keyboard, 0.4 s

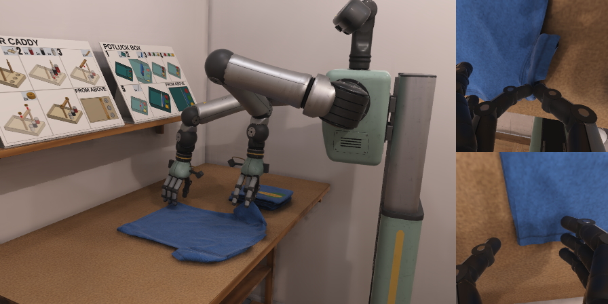R -172 523 1493, -14 99 2, -47 -5 -88, 75, tips 0 -49 145, 23 43 146, 0 44 147, -23 43 146. L 95 479 1368, -7 99 -13, 46 14 87, 0, tips 0 11 144, 23 -78 145, 0 -6 144, -23 -77 145. Base. Camera 1363, 1 22 97, 100 -4 0

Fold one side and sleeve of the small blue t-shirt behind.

R> d2 f2 w3 l3 x23 thumb 0 8 0 index 0 -7 0 middle 0 -6 0 ring 0 -6 0
